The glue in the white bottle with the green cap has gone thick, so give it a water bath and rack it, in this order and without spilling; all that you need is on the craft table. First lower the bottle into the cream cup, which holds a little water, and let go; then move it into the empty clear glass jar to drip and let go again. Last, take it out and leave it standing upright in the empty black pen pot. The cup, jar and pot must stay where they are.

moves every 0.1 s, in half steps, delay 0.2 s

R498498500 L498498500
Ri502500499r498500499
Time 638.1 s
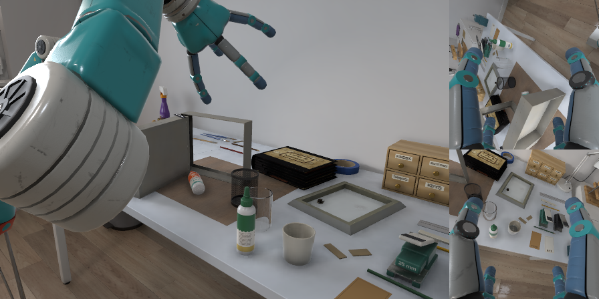C517 R507508392559563550542529414126t500427623i572500623m500572623r428500623e473519308 L409539488561564453425530441126t500573623i573500623m500427623r427500623e323551530

Ri509500496r491500496
Ri512500494r488500494
R500496498i520500488r480500488
hold
Ri513500490r487500490
Ri506500495r494500495
hold
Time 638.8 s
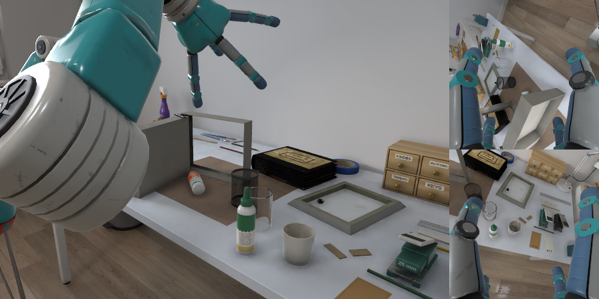C517 R507508392559563550542529414126t500427623i590500614m500572623r410500614e473519308 L409539488561564453425530441126t500573623i573500623m500427623r427500623e323551530

Ri503500497r497500497 L500496498
R500500498i501500499r499500499
R506506499500502502500i501500499r499500499
R516518498499502504500i502500498r498500498e505518505
R527534497497504506500i502500498r498500498e513534512
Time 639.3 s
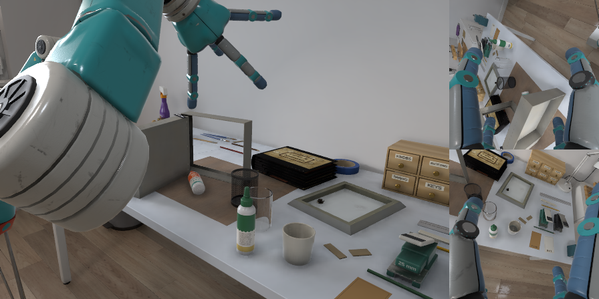C517 R507508392559563550542529414126t500427623i595500609m500572623r405500609e473519308 L410539488561564454425530441126t500573623i573500623m500427623r427500623e324551530

R536550499495504509500e516542516
R540562503493504511500e517546522
R541576513490502513500e521556529
R537588525488500513500e523564539
R530596536486496512500e522562547
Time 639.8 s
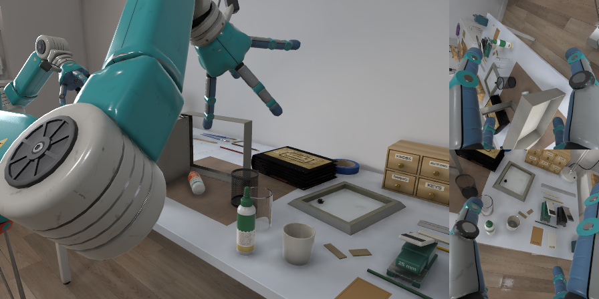C517 R515520392556570545537528411126t500427623i595500610m500572623r405500610e476528311 L409539488561564454425530441126t500573623i573500623m500427623r427500623e324551530

R520600549484492514500e523560557 L498498500
R507598559480490512500e522554563
R496594566479488507500e519550569
R487584569479484505500e515542568
R481572568479484503500e514534568
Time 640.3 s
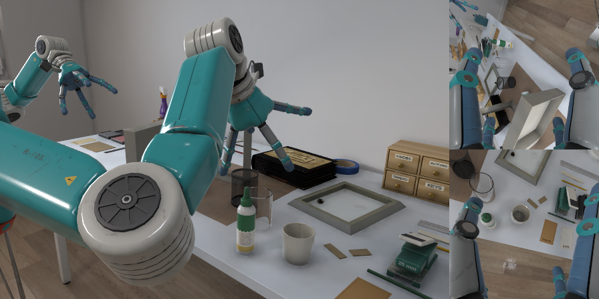C517 R522548403544582536538519409126t500427623i595500610m500572623r405500610e482544325 L409539488561564454425530441126t500573623i573500623m500427623r427500623e324551530

R476560561482484502500e510526564
R477546554484484500500e506520551
R479532542488488498500e505512543
R485520526492492499500e503510527
R492508513
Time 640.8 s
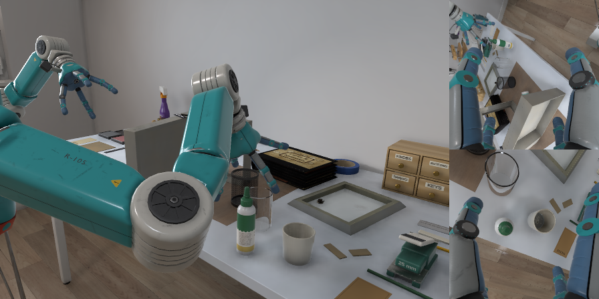C517 R518567421537589525551503414126t500427623i595500610m500572623r405500610e486552343 L410539489561564454425530441126t500573623i573500623m500427623r427500623e323551530

R496500503
hold
hold
hold
hold
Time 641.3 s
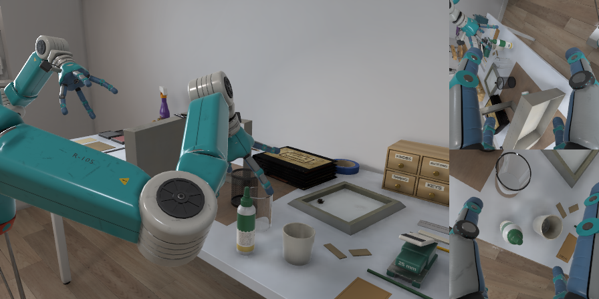C517 R516571425537590523554500416126t500427623i595500610m500572623r405500610e486554347 L409539488561564453425530441126t500573623i573500623m500427623r427500623e324551530

hold
R498494498
hold
hold
hold
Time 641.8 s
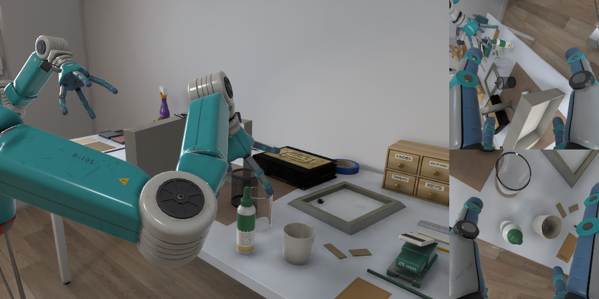C517 R516570424537590523554500416126t500427623i595500610m500572623r405500610e486554347 L409539488561564453425530441126t500573623i573500623m500427623r427500623e324551530

R498512498t500507500m500494500r498500498
R499530496t500512500m500488500
R499544496t500512500i502500498
R499550496t500510499m500490499
R498542498t500507500m500490500r498500498
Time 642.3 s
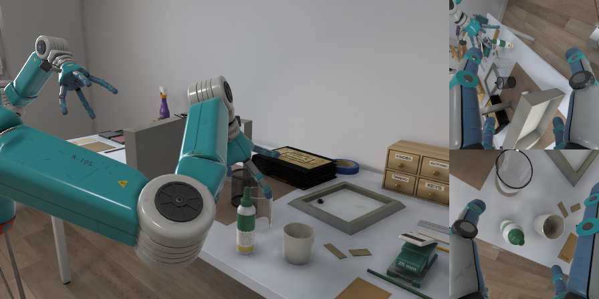C517 R516574424537590523554500416120t500433624i595500610m500567624r405500610e485555346 L409539488561564453425530441126t500573623i573500623m500427623r427500623e324551530

R498530498t500505500m500489500
Rt500505500i502500498m500488500
R500502500t500505500m500489500
Rt500507500m500489500
Rt500508500m500488500
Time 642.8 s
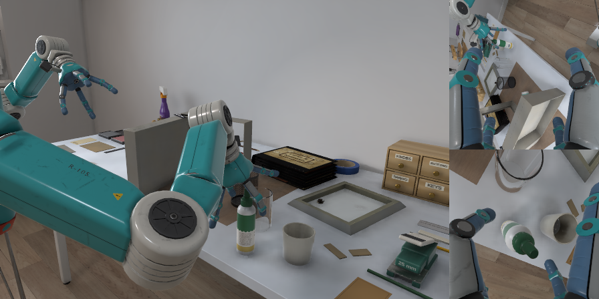C517 R516584424537590523554500416092t500445623i594500610m500551623r406500610e483559344 L409539488561564453425530441126t500573623i573500623m500427623r427500623e324551530

Rt500508500m500488500
Rt500508500m500488500
Rt500508500m500495500
Rt500512500m500495500
Rt500512500
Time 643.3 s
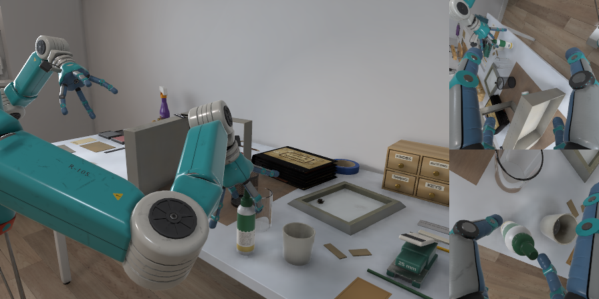C517 R516584424537590523554500416065t500456623i594500610m500535623r406500611e483559344 L409539488561564453425530441126t500573623i573500623m500427623r427500623e324551530

Rt500507498i501500499m500486496r499500499
Rt500503500i502500498m500499500r498500498
Rt500504500m500497500
Rt500503501m500498502
Rt500504500
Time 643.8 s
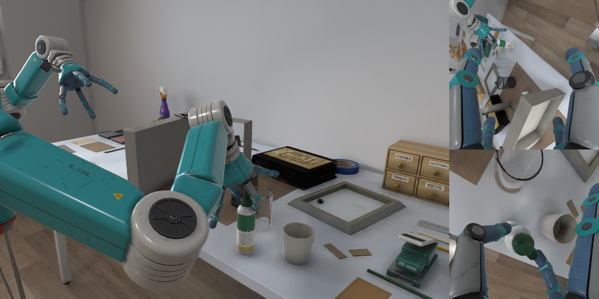C517 R516584424537590523554500416042t500469622i594500611m500524622r406500611e483559344 L409539488561564453425530441126t500573623i573500623m500427623r427500623e324551530

Rt500505500m500495500
Rt500505500m500494500
Rt500505500m500494499
Rt500505500m500494500
Rt500505500m500494500
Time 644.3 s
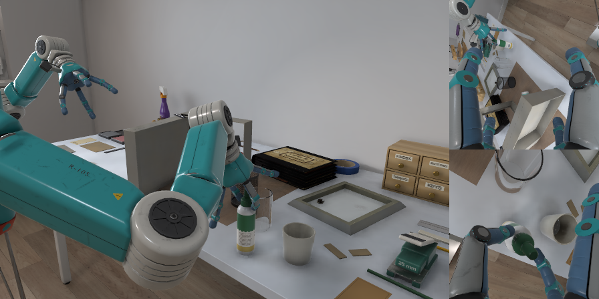C517 R516584424537590523554500416034t500475623i594500611m500522623r407500611e483559344 L409539488561564453425530441126t500573623i573500623m500427623r427500623e324551530

Rt500505500m500495500
Rt500501500m500498499
Rt500506497i502500498m500490495r498500498
Rt500512493i499500501m500482489r501500501
Rt500516491i496500503m500477486r504500503
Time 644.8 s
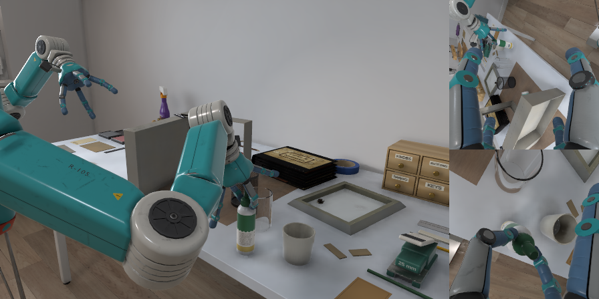C517 R516584424537590523554500416024t500480624i594500611m500517624r407500611e483559344 L409539488561564453425530441126t500573623i573500623m500427623r427500623e324551530

Ri495500504r505500504
Ri494500504r506500504
Rt500515493i494500504r506500504
hold
R498494498i494500503r505500503
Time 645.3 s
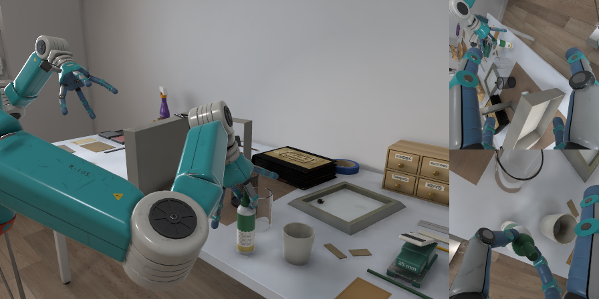C517 R516584424537590523554500416021t500481622i589500615m500515623r411500615e483559344 L409539488561564453425530441126t500573623i573500623m500427623r427500623e324551530

R498484498i495500503r505500503
R500468498i495500503r505500503
R500448500i495500503r504500502e509484511
R504432499e512476516
R515422496500502500500e516462514
